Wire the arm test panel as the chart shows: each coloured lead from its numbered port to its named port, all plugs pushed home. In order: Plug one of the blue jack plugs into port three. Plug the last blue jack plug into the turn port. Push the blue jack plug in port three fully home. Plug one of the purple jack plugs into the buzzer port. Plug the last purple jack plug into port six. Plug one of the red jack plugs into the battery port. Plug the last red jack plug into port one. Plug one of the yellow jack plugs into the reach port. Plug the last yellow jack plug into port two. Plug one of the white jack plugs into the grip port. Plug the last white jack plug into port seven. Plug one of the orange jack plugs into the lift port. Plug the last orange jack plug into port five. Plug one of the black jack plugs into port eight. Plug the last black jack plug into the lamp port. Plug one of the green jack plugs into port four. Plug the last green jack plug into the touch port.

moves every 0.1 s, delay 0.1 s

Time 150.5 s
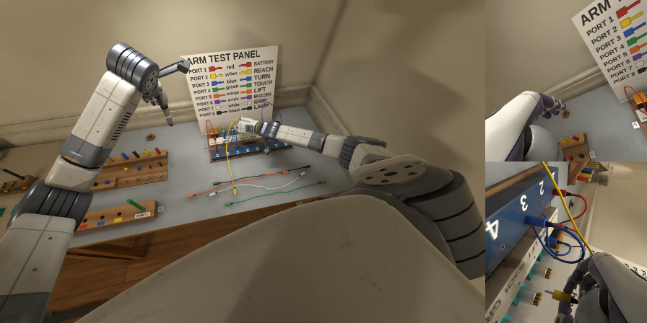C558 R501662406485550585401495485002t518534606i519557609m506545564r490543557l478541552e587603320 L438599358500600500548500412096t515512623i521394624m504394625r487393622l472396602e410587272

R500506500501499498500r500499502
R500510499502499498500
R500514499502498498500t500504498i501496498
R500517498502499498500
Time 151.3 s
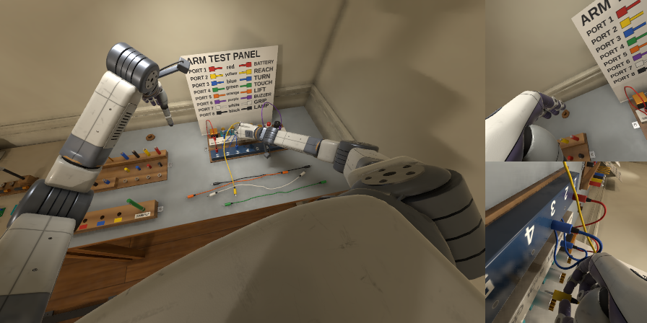C558 R501670406485547587401500483001t517534606i519556609m506544566r490542559l479541553e583607319 L438599358500600500548500412096t515512623i521394624m504394625r487393622l472396602e410587272

R501506499t501505498i501495497m500501499r500500499
R500505499r500500498l500500499
R500505499m500500499
R501504500t500504499
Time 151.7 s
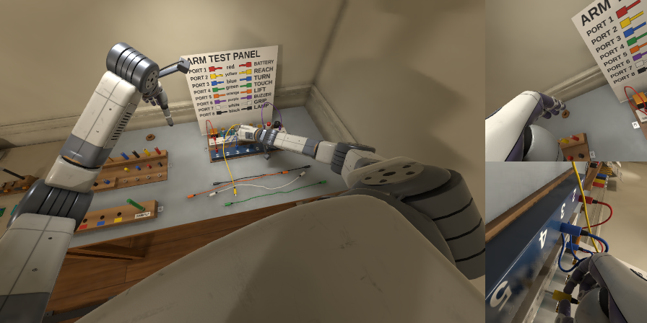C558 R501672405485547587401500483002t518534606i519556608m506545565r490542557l478541552e582608319 L438599358500600500548500412096t515512623i521394624m504394625r487393622l472396602e410587272

R501504500m500500501r500500501l501500501
R501504500t501505498
Ri501494497m500500501l501500500
Rt501506497m500500499r500501499l500500499
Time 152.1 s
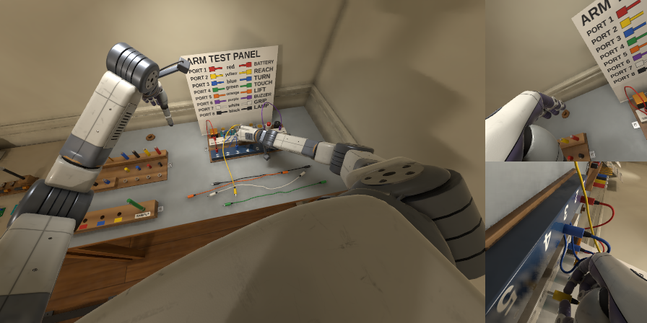C558 R501673405485547587402500483002t517534606i519556608m506545565r490542558l479541553e582608319 L438599358500600500548500412096t515512623i521394624m504394625r487393622l472396602e410587273

R502502500t501507497i501493496m500500498r500501498
hold
hold
Rl500501499
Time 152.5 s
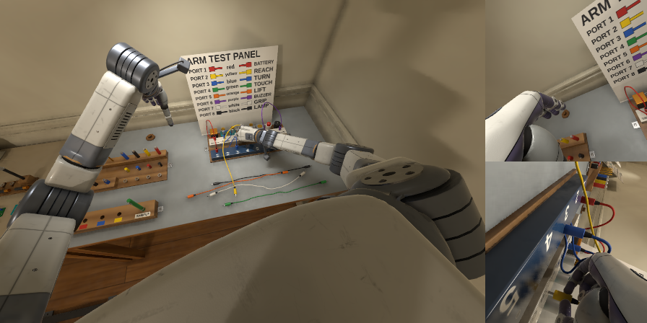C558 R501673405485547587402500483002t517534606i518556608m506545563r490543556l478541551e582608318 L438599358500600500548500412096t515512623i521394624m504394625r487393622l472396602e410587273

R501502500t502513494i503488493m500500501r500500501l501500500
Rt503520488i504482487
R501503500t503523485i505479484
R501505500i505478484m500500499r500500499
R501507500
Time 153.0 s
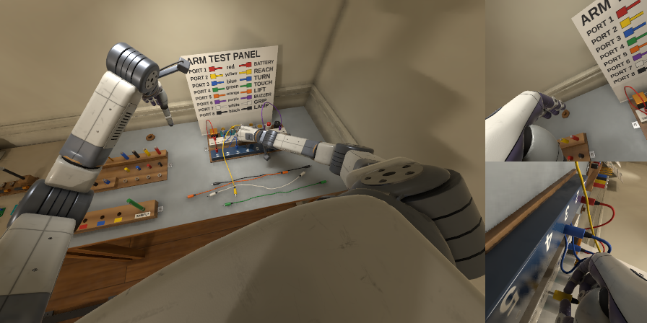C558 R501673405485547587402500483001t517535606i518557609m506545564r490543557l479541552e582608318 L438599358500600500548500412096t515512623i521394624m504394625r487393622l472396602e410587273

R501509500l500501499
R501510500t504523485
R501512500
R502513499
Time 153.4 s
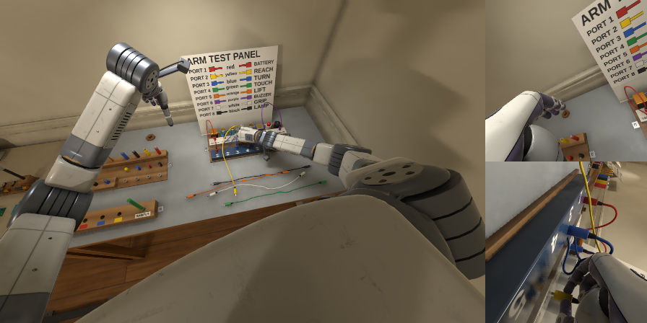C558 R501675406484546587402500483000t516535606i518557609m506545563r490543556l478542551e580609319 L438599358500600500548500412096t515512623i521394624m504394625r487393622l472396602e410587273

R501513499
R501512499
hold
R501510499
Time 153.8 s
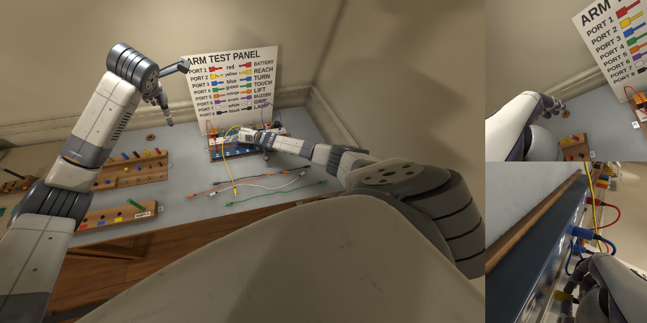C558 R501676406484546587402499483000t515536606i518557609m506545563r490543556l478542551e579610319 L438599358500600500548500412096t515512623i521394624m504394625r487393622l472396602e409587273

R501508499
R501505499
R501501499
R501500499
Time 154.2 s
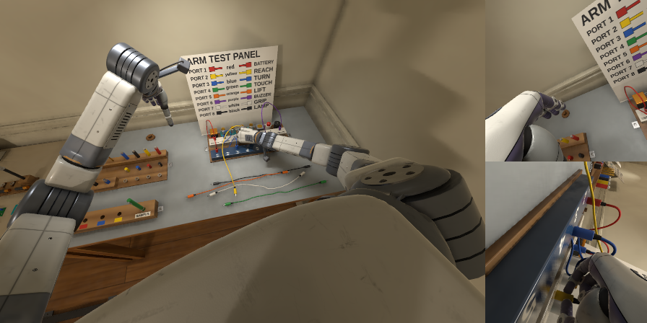C558 R501676406484547587402500483000t515536606i518557609m506545563r490543556l478542551e580609318 L438599358500600500548500412096t515512623i521394624m504394625r487393622l472396602e410587273

Ri505477482
hold
hold
R502499495t505521487i505479484m500500501l500500501
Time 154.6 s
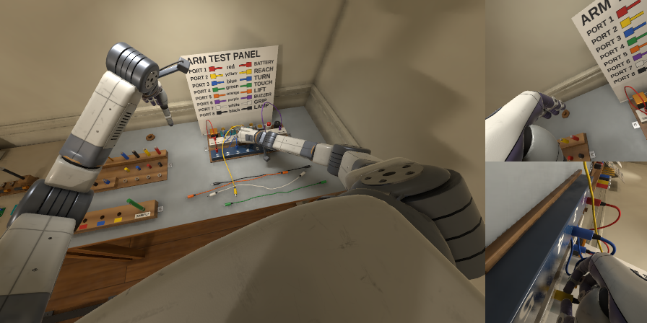C558 R501676405485547587402500483000t516536606i519557609m506545563r490543556l478542551e581609318 L438599358500600500548500412096t515512623i521394624m504394625r487393622l472396602e410587272

R503498490t503510495i502490492m500499505r500500503l501498504
R504495483t502498500i500503497m500501507r500497506l501497507
R505490476t501492500i499508498m500499510r500498505l500498504
R506482473500500500500t500491500i499510499l500499502
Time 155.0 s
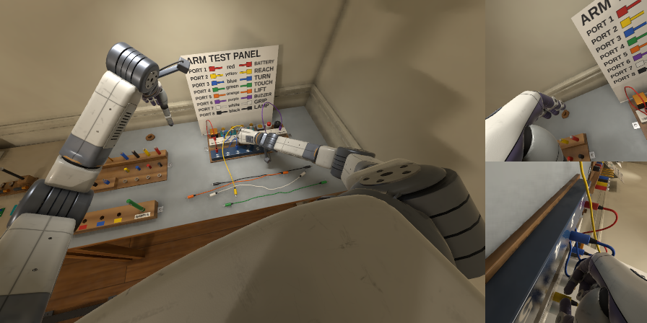C558 R503674400485547587401500483003t518534606i518560607m506544571r490540561l479539556e586610313 L438599358500600500548500412096t515512623i521394624m504394625r487393622l472396602e410587272

R505476476499500500500t500494500i499509500r500500502l500500502
R504473477494500499500i500503500r500500502
R503471476488500498500i500500501r500500502
R502471472480500497500r500500502l500500502
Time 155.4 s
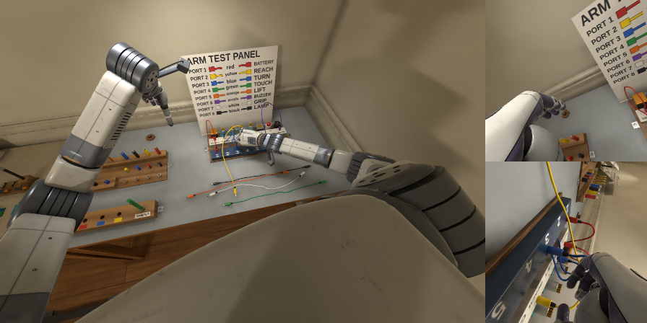C558 R504664390486554583401500483012t518528606i518567608m506543575r490541564l478539558e596605311 L438599358500600500548500412096t515512623i521394624m504394625r487393622l472396602e410587272

R502476467473499496500i500499500r500500502
R500481465469500496500i500499500e511444532
R498488464468500495500e503459523
R492495462468500495500i500499500l501500500e495477517
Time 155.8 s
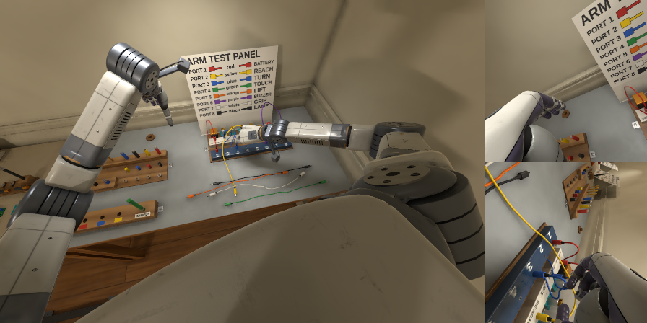C558 R505658376490581557401500483012t518528606i518566608m506543575r490541566l478539560e601586322 L438599358500600500548500412096t515512623i521394624m504394625r487393622l472396602e410587273

R488499462469500495500
R484504463469500495500
R483508465469499495500
R483513467468499495500
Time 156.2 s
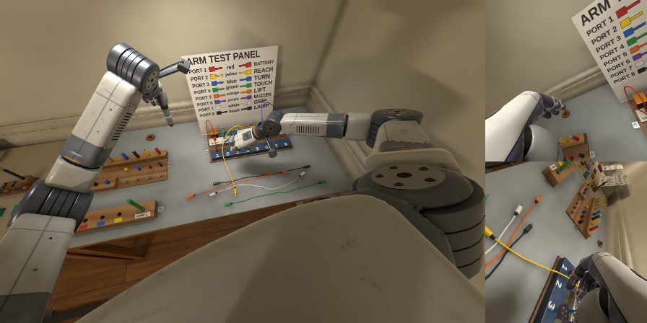C558 R500659359497598519402501482011t518528606i518566608m506543575r490541566l479539560e595584327 L438599358500600500548500412096t515512623i521394624m504394625r487393622l472396602e410587273

R483517468468500495500
R483521470469500496500
R485524471470500496500
R487525474473500496500
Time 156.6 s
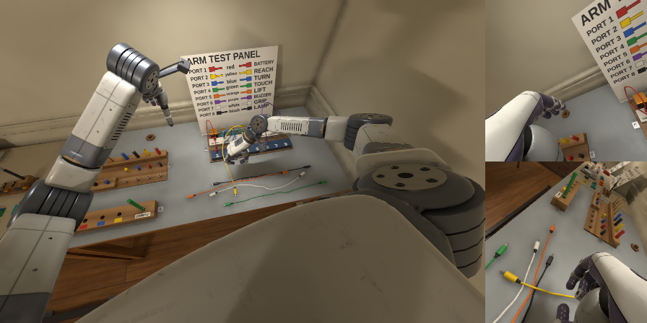C558 R494667345504597477402500482011t518528606i518566608m506543575r490541566l479539560e584593329 L438599358500600500548500412096t515512623i521394624m504394625r487393622l472396602e410587272

R489524478476500496500
R492521484482500496500
R494515490487500498500
R497509494493500499500
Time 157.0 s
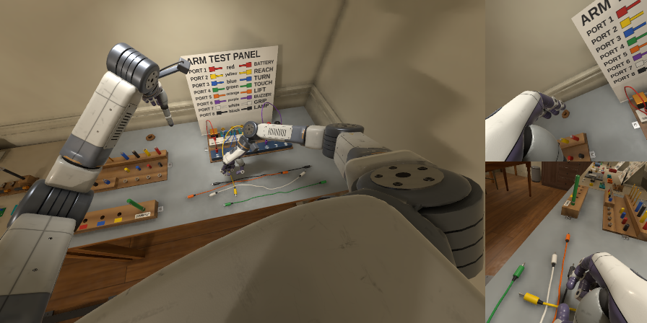C558 R491675337509587452402500482011t518528606i518566608m506543575r490541566l479539560e573600329 L438599358500600500548500412096t515512623i521394624m504394625r487393622l472396602e410587272

hold
hold
hold
R502502494500505500500
R503505487500509500500e518498495
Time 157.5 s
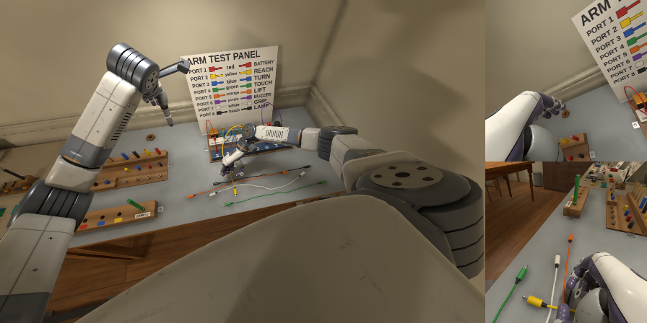C558 R491675336509586450402500482011t518528606i518566608m506543575r490541566l479539560e573601328 L438599358500600500548500412096t515512623i521394624m504394625r487393622l472396602e410587272

R506510478500511500500
R507513473500510500500
R506518474500507500500
R503521481
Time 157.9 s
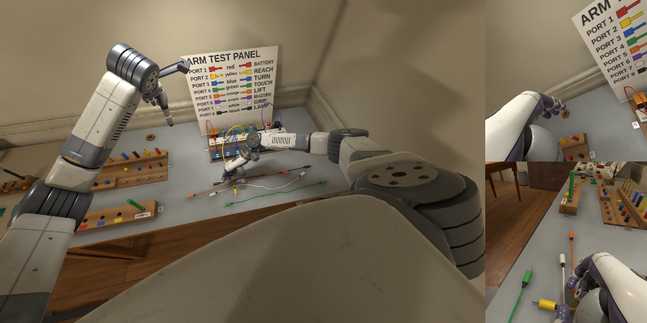C558 R493680327502586449400500496011t518528606i518566608m506543575r490541566l479539560e581602324 L438599358500600500548500412096t515512623i521394624m504394625r487393622l472396602e409587272

R501521489
R499517496
R497509499
R495503499
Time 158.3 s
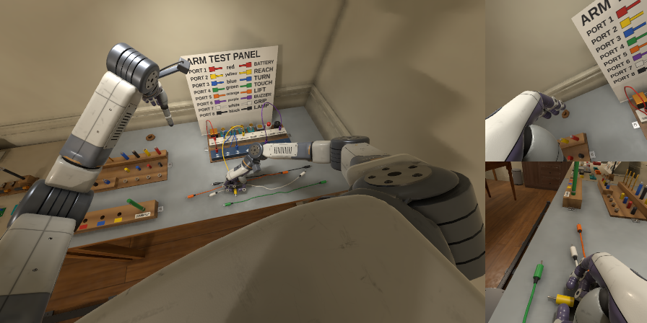C558 R493687324501586449400500497011t518528606i518566608m506543575r490541566l479539560e580606322 L438599358500600500548500412096t515512623i521394624m504394625r487393622l472396602e410587272

R493500499
R491500499
R491500499
R493500499
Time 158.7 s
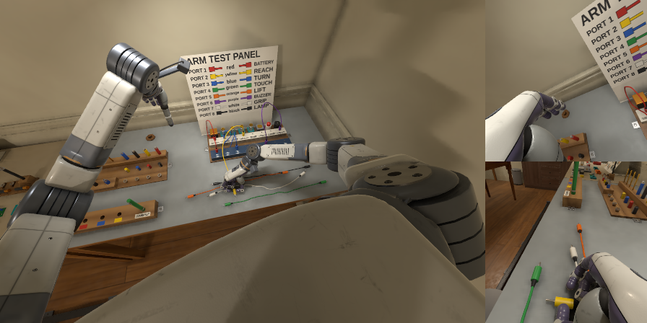C558 R490687323501586449400500497012t518528606i518566608m506543575r490541566l479539560e577606322 L438599358500600500548500412096t515512623i521394624m504394625r487393622l472396602e410587272

R498500500
R503501500
R504503500
R502505500
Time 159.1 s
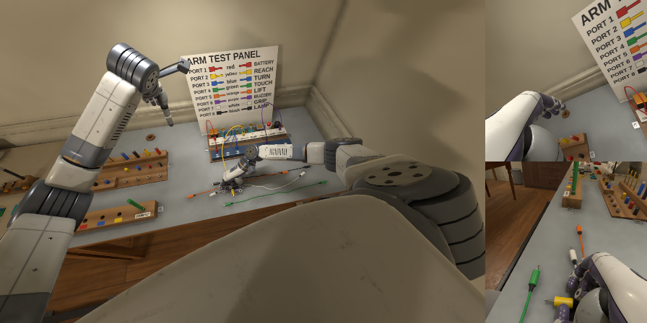C558 R490688323501586449400500497012t518528606i518566608m506543575r490541566l479539560e577607322 L438599358500600500548500412096t515512623i521394624m504394625r487393622l472396602e410587272

R500504500
hold
Rr500500501
hold
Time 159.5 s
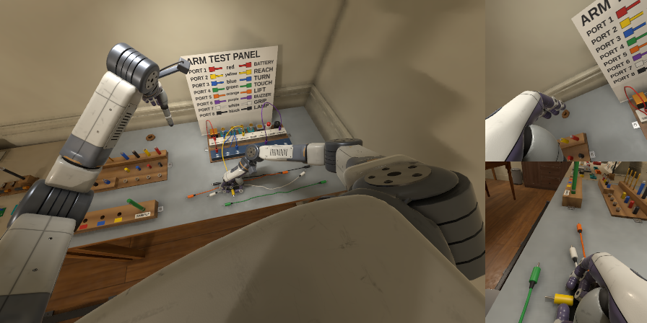C558 R490688323501586450400500497011t518528606i518566608m506543575r490540565l479539560e577607322 L438599358500600500548500412096t515512623i521394624m504394625r487393622l472396602e409587273

hold
Rt500505500i501495500
hold
Ri500495500
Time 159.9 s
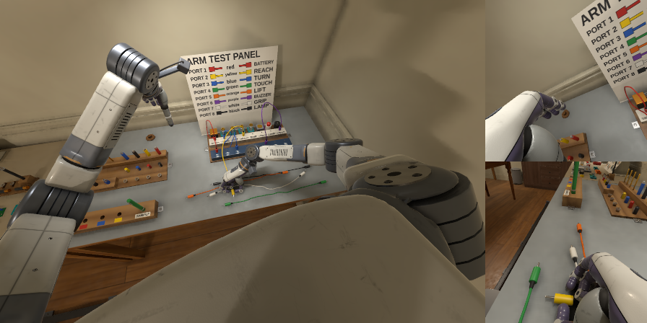C558 R490688323501586450400500497008t518530606i518563608m506543575r490540566l479539560e577607322 L438599358500600500548500412096t515512623i521394624m504394625r487393622l472396602e409587273

Rt500502500i500495500
Ri500495500
Rt500502500i501495500
Rt500500499i500498499
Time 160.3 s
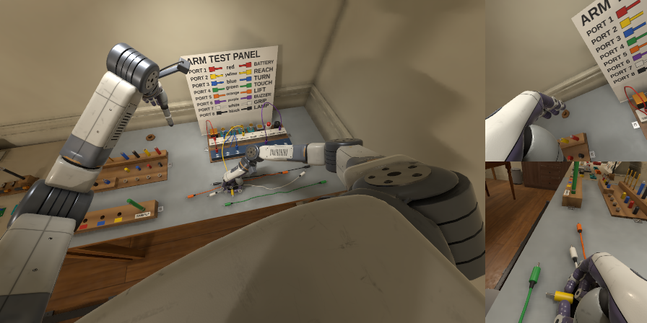C558 R490688323501586450400500497003t518533607i518558609m506543575r490540566l479539560e577607322 L438599358500600500548500412096t515512623i521394624m504394625r487393622l472396602e409587273

Rt500504498i501495497m500500498r500500499l500500498
Rt500507497i501493496m500500497r500500497
Rt501507497m500500497l500500497
Rm500500497r500500497
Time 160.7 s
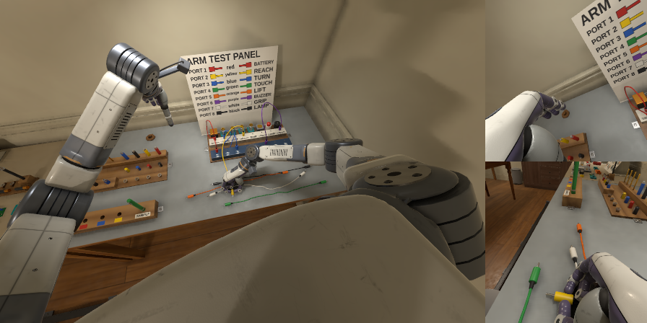C558 R490688323501586450400500497001t517533607i519556608m506543572r490540564l479539558e577607322 L438599358500600500548500412096t515512623i521394624m504394625r487393622l472396602e410587272

R501501500i501493497m500500497r500500497l501501497
Rm500500497r500500497
Rt500507497m500500497r500500497l500501498
Rm500500497r500500497l500500498
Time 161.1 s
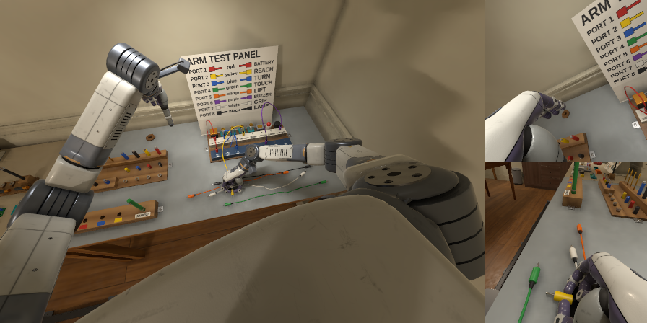C558 R490688323501586449400500497001t518534607i519556608m507543568r490540560l479540555e577607322 L438599358500600500548500412096t515512623i521394624m504394625r487393622l472396602e410587272

hold
Rm500500497r500501498l500501498
hold
hold
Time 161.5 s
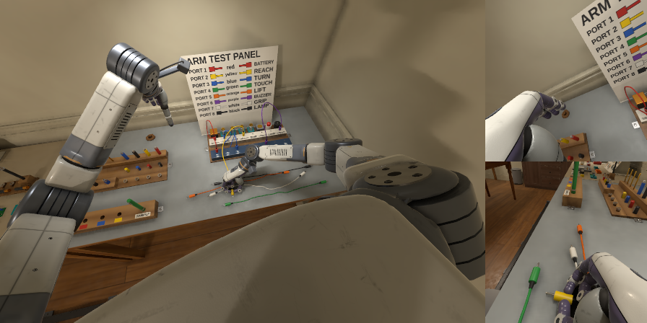C558 R490688323501586449400500497001t518534607i519556608m507543565r490541558l479541553e577607322 L438599358500600500548500412096t515512623i521394624m504394625r487393622l472396602e410587272

R501496500m500501499r499501499l500501498
R501491501
R500482502505500500500
R500476504511500501500m500501499r500501499e516480509
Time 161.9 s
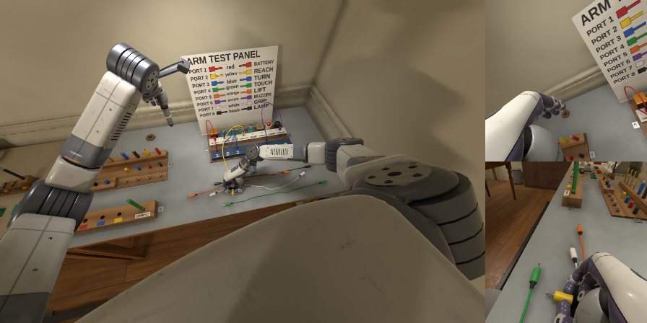C558 R490686323502586450400500497002t518534607i518556608m507544563r490542557l478542551e579605323 L438599358500600500548500412096t515512623i521394624m504394625r487393622l472396602e410587272

R501469507518499502500
R502465510523499502500
R501460515525499502500
R501456520526499503500
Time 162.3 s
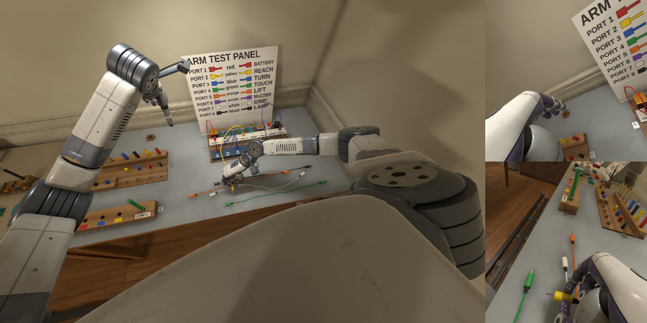C558 R491674327500596474400499496002t518534607i518556608m507545563r490542556l478542550e588594327 L438599358500600500548500412096t515512623i521394624m504394625r487393622l472396602e410587272

R501456525526499503500
R501458528527498503500
R499461531527499502500
R498464535527499502500
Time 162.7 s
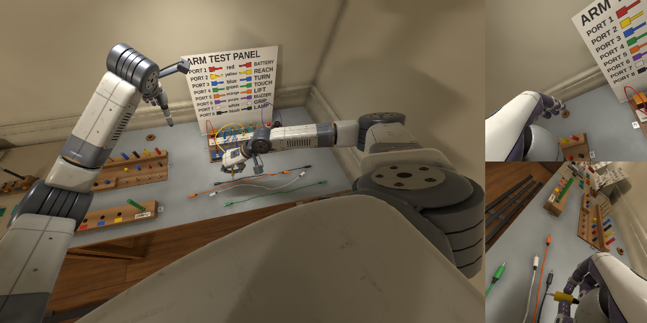C558 R491657339495599509400496493002t518534607i518556608m507545563r490542556l478542550e595586327 L438599358500600500548500412096t515512623i521394624m504394625r487393622l472396602e410587272

R494472539526499502500
R491481544527499502500
R487494545527499502500
R486506545527499502500
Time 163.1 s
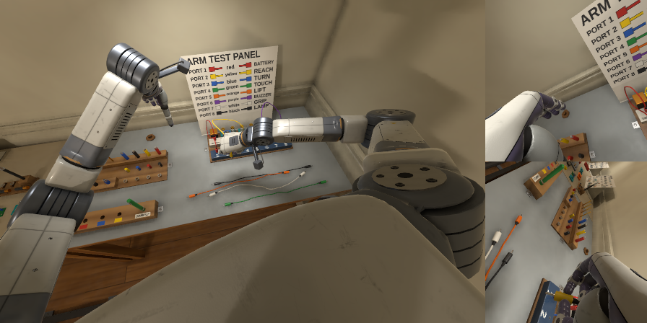C558 R487647356491589544401495490002t518534607i518556608m507545563r490542556l478542550e594587327 L438599358500600500548500412096t515512623i521394624m504394625r487393622l472396602e409587272

R486520543527499503500
R488528539527499503500
R492531531525499502500
R495529522521499502500
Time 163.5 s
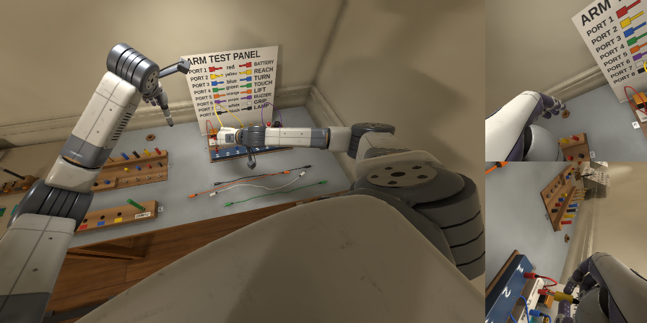C558 R482654374487568573401495487002t518534607i518556608m507545563r490542556l478542550e587601322 L438599358500600500548500412096t515512623i521394624m504394625r487393622l472396602e410587272

R497525515517499501500
R498519509512499501500
R499511505507500500500
R500505502503500500500
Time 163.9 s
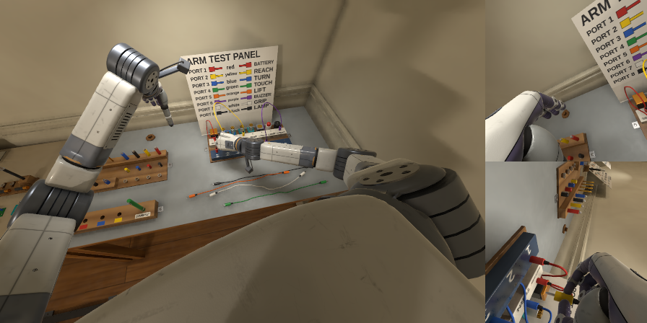C558 R480661380485551585401496485002t518534607i518556608m507545563r490542556l478542550e583612313 L438599358500600500548500412096t515512623i521394624m504394625r487393622l472396602e410587272

hold
hold
hold
R499505499501501502500
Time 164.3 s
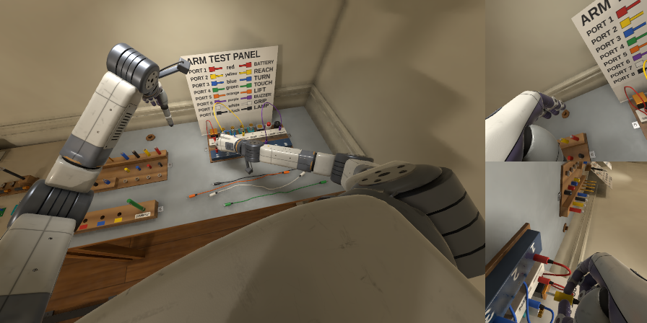C558 R480662380485550585401496485002t518534607i518556608m507545563r490542556l478542550e583613313 L438599358500600500548500412096t515512623i521394624m504394625r487393622l472396602e410587272

R500510498502501503500
R500516497502502503500
R501518499503502502500
R500518499502501502500
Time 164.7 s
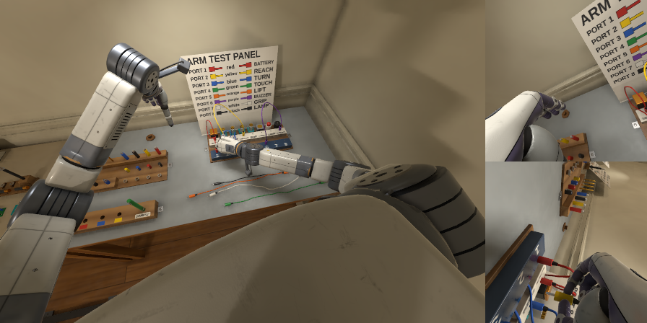C558 R480666380485547587401493486002t518534607i518556608m507545563r490542556l478542550e580620305 L438599358500600500548500412096t515512623i521394624m504394625r487393622l472396602e410587272

R500515499
R500511500
R500508500
R500506500
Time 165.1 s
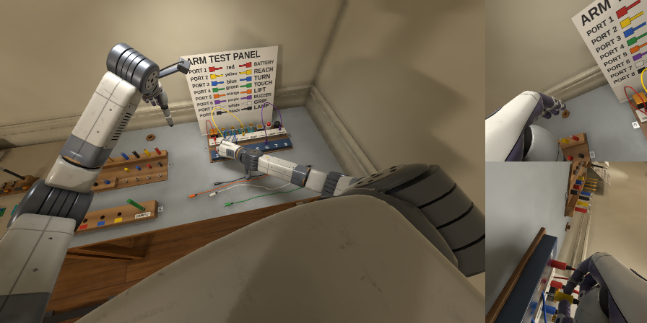C558 R480672380484546587401492487002t518534607i518556608m507545563r490542556l478542550e577624300 L438599358500600500548500412096t515512623i521394624m504394625r487393622l472396602e410587272

R500505499
R501505499
R501504500
R501504499
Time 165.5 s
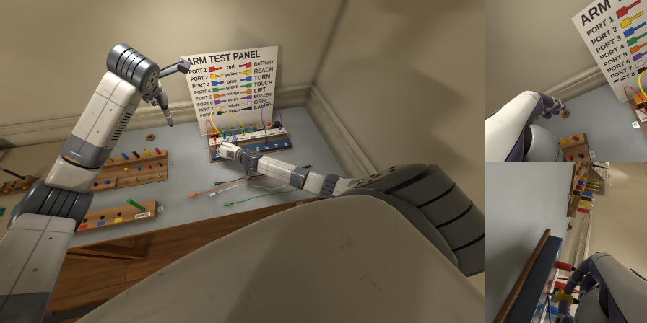C558 R480674380484546587401492487002t518534607i518556608m507545563r490542556l478542550e576625299 L438599358500600500548500412096t515512623i521394624m504394625r487393622l472396602e410587272

R501503499
hold
hold
hold
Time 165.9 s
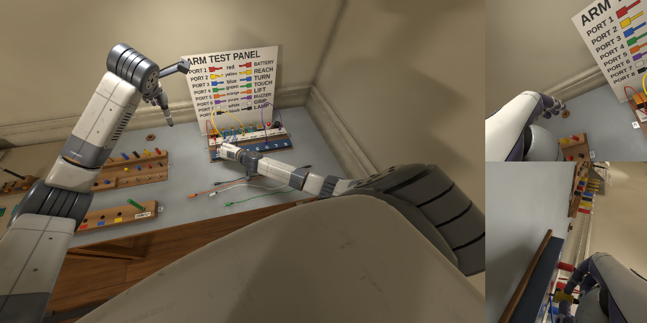C558 R480674379484546587401492487002t517534607i518556608m507545563r490542556l478542550e576625299 L438599358500600500548500412096t515512623i521394624m504394625r487393622l472396602e410587272

hold
R501502500
R501503500t502513493i503487492m500500501r500500501l501499501
R501505500t503520488i504481487m500500502l501499502
R501506500t503523486i505478484m500500501l500500501
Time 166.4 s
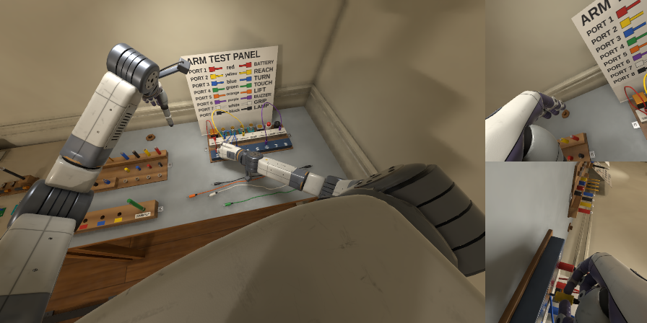C558 R480674379484546588401492487002t517534607i518556608m507545563r490542556l478542551e576625298 L438599358500600500548500412096t515512623i521394624m504394625r487393622l472396602e410587273

R501508500i505478483
R501509500t503523485m500500499r500501499
R501511499l500500499
R501513499t504522485
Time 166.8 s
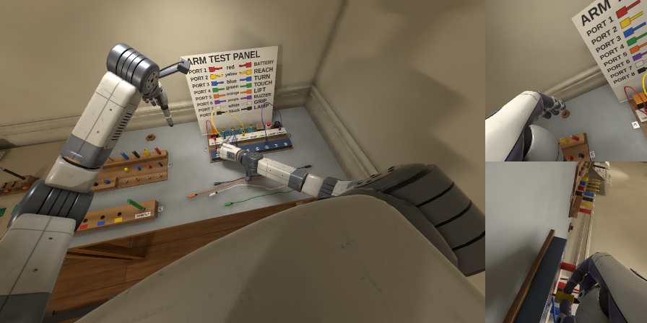C558 R480676380484546588401491487001t516535607i518557609m507545563r490543557l478542551e574626297 L438599358500600500548500412096t515512623i521394624m504394625r487393622l472396602e410587273

R501513499
R501512499
R501511498
hold
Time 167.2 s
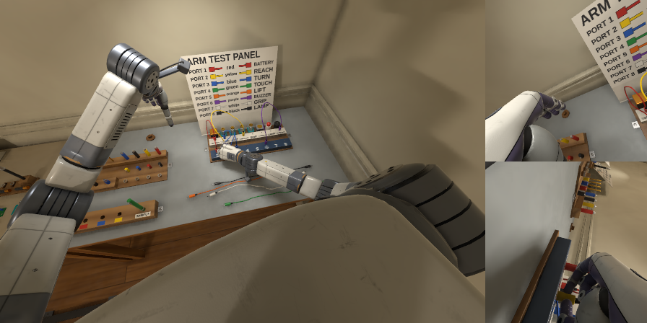C558 R480677380484545588401491487001t515535606i518557609m507545563r490543556l478542551e573627296 L437599358500600500548500412096t515512623i521394624m504394625r487393622l472396602e409587273

R501508498
R501506499
R501502499499500499500
R501500499
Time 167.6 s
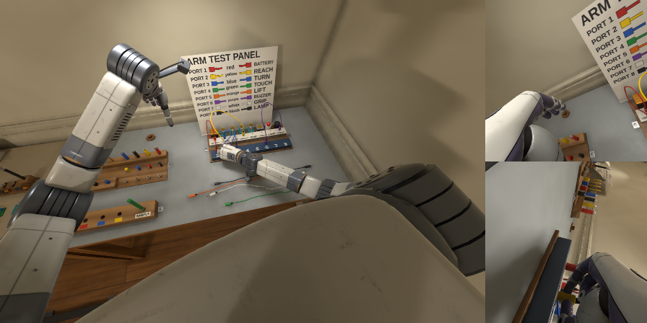C558 R480677380484546588401492487000t515536606i518557610m507545563r490543556l478542551e574627297 L438599358500600500548500412096t515512623i521394624m504394625r487393622l472396602e409587273

R501499499
hold
hold
R501499495t504517490i504482487
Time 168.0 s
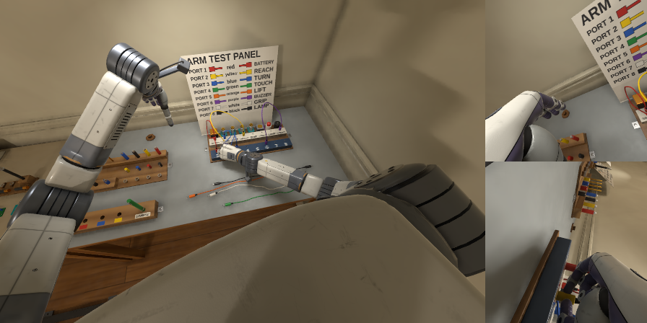C558 R481677380485546587401492487000t516536606i519557610m507545563r490543556l478542551e575626297 L438599358500600500548500412096t515512623i521394624m504394625r487393622l472396602e410587272

R502498492t501506497i501493496
R503496487t500499500i500501500
R504494482t500497499i500503499
R504490479t500494500i500505499
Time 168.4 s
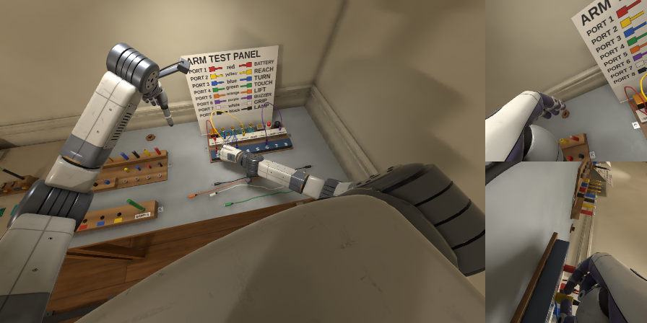C558 R482676375485546587401492487002t516535606i518558609m507545563r490543556l478542551e577626295 L438599358500600500548500412096t515512623i521394624m504394625r487393622l472396602e410587272

R504486481499500501500t500493501i499509499m500499505r500498503l501498504
R504483483495501503500t501496500i499506499m500498507r500499503l500499503
R504480483490502506500m500498507r500498506l501498506
R504477482483504510500m500500506r500500504l500500503
